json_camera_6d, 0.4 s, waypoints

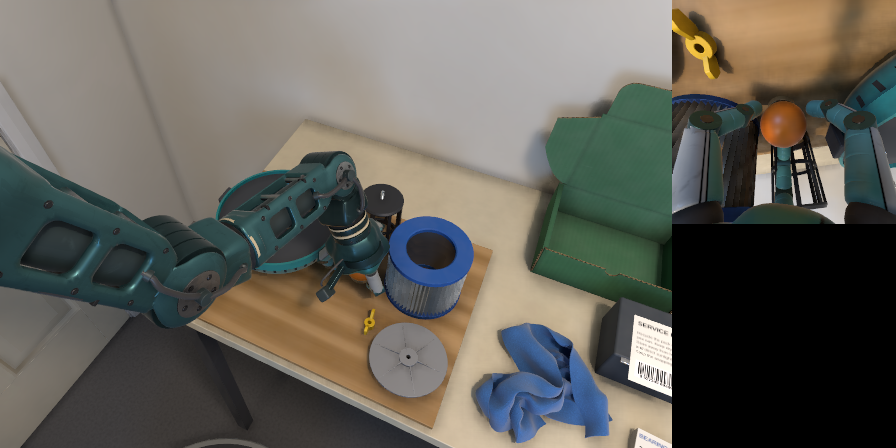R 44 73 845, 10 35 93, -47 -81 36, 60, tips 0 -38 153, 33 19 153, -34 20 152. Base. Camera 747, -1 -63 -78
{"arm": {"position": [0.044, 0.073, 0.845], "rotation": [-0.879, 0.470, -0.086, -0.467, -0.809, 0.357], "gripper": 0.060, "thumb": [0.000, -0.038, 0.153], "index": [0.033, 0.019, 0.153], "middle": [-0.034, 0.020, 0.152]}, "base": [0.000, 0.000, 0.000]}

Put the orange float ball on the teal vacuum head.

{"arm": {"position": [0.044, 0.073, 0.846], "rotation": [-0.879, 0.470, -0.086, -0.467, -0.809, 0.357], "gripper": 0.038, "thumb": [0.000, -0.031, 0.153], "index": [0.028, 0.016, 0.153], "middle": [-0.032, 0.018, 0.152]}, "base": [0.000, 0.000, 0.000]}
